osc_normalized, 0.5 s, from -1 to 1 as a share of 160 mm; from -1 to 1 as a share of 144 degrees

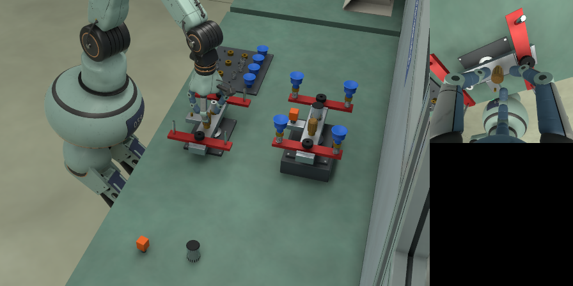R 349 -163 128, 0 0 -100, -79 -61 0, 43, tips 0 -30 146, 26 10 146, -24 19 147. Base. Camera 780 -1466 1230, -22 71 -66, 96 29 -1

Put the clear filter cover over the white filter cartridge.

[0.175, -0.635, 0.093, 0.000, 0.000, 0.027, 0.32, 0.000, 0.026, 0.001, -0.023, 0.000, -0.001, -0.001, -0.013, 0.000, 0.000, 0.000, 0.000]
